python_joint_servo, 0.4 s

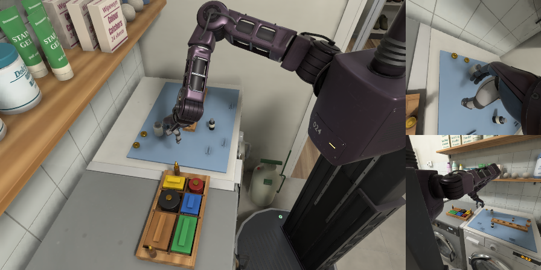R joints 109 45 -142 113 59 -76 141, 463 -288 971, -1 1 -100, 42 -91 -2, 43, tips 13 12 105, 19 67 105, 5 67 106, -8 33 55, -18 33 50. Torso joints 756. Base. Camera 520 323 1603, -18 -67 -72, -96 27 -1
arm.servo_j([1.901, 0.791, -2.475, 1.977, 1.035, -1.330, 2.465])
arm.gripper.move(0.043)
arm.move_thumb(0.013, 0.012, 0.105)
arm.move_index(0.019, 0.067, 0.105)
arm.move_middle(0.005, 0.067, 0.106)
arm.move_ring(-0.008, 0.033, 0.055)
arm.move_little(-0.018, 0.033, 0.050)
torso.move(0.756)
base.move(0.000, 0.000, 0.000)

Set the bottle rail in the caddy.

arm.servo_j([1.884, 0.986, -2.530, 1.872, 1.045, -1.340, 2.497])
arm.move_index(0.019, 0.067, 0.106)
arm.move_middle(0.005, 0.067, 0.105)
arm.move_ring(-0.009, 0.033, 0.056)
torso.move(0.758)
